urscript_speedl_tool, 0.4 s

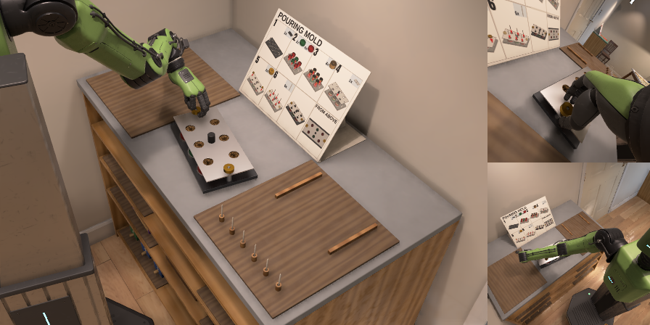R -131 1053 1328, 5 100 -3, 71 -6 -70, 37, tips 15 20 124, 24 71 125, 6 72 124, -10 40 63. Base. Camera 1120, 1 69 72, 100 -1 0

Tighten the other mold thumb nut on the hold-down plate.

speedl(in_tool([0.002, 0.000, 0.001, 0.18, 0.01, -1.58]), a=5)
rq_move(156)
set_thumb([0.001, 0.002, 0.002])
set_index([0.000, 0.000, 0.000])
set_middle([0.001, 0.003, 0.002])
set_ring([0.000, 0.000, 0.003])
set_base([0.000, 0.000, 0.000])
